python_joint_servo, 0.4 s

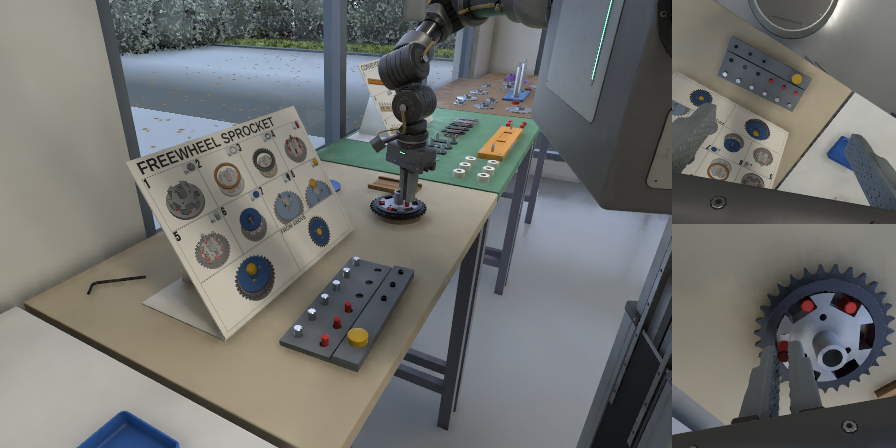R joints 86 63 -121 131 -63 -23 106, 319 -381 945, 0 0 -100, 72 -69 0, 9. L joints 138 6 -87 120 -69 45 -146, 316 16 1345, 0 0 -100, 0 100 0, 110. Torso joints 878. Base. Camera 296 588 1358, 17 -87 -45, -98 -19 0
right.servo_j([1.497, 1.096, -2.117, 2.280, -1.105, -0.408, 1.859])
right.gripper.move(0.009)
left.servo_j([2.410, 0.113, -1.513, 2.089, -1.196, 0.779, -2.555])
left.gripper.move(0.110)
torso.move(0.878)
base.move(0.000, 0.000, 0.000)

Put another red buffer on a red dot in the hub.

right.servo_j([1.489, 1.094, -2.117, 2.273, -1.097, -0.413, 1.852])
right.gripper.move(0.000)
left.servo_j([2.410, 0.113, -1.514, 2.088, -1.196, 0.779, -2.555])
